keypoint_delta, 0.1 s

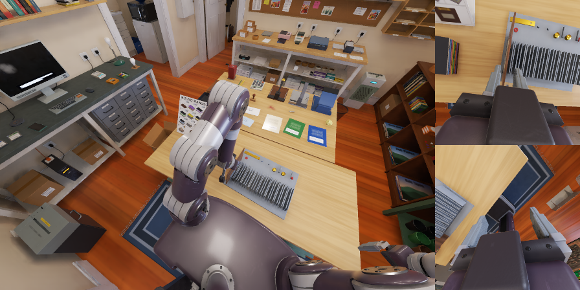R 521 608 -37, 1 100 0, 39 0 -92, 94. L 82 701 393, 27 87 42, 85 0 -53, 30. Base. Head 33 54. Camera 914, 0 81 59, 100 0 0

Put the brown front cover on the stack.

R500500499 L512525521491499506513500492 B500500500
